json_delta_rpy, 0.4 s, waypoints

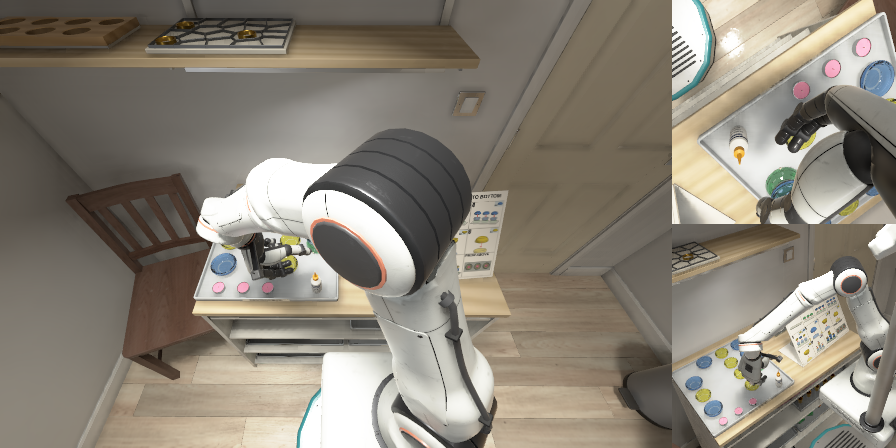R 433 274 163, 39 -70 -60, -5 63 -77, 75, tips 21 18 177, 34 113 178, 9 114 178, -14 57 94, -31 56 84. Base. Head 0 50. Camera 17 158 828, 64 0 -77, 0 -100 0

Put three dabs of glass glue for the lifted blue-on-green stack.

{"arm": {"position": {"x": -20.9, "y": 8.9, "z": -7.2}, "rotation": {"roll": -9.4, "pitch": 5.6, "yaw": 9.5}, "grip": 0.49, "thumb": {"thumb_x": 0.1, "thumb_y": 4.5, "thumb_z": 0.0}, "index": {"index_x": 0.0, "index_y": -4.0, "index_z": 0.0}, "middle": {"middle_x": 0.0, "middle_y": -3.8, "middle_z": -1.0}, "ring": {"ring_x": 0.0, "ring_y": 0.1, "ring_z": -0.2}, "little": {"little_x": 0.1, "little_y": 0.2, "little_z": -0.3}}, "base": {"forward": 0.1, "left": 0.0, "turn_left": 0.0}}
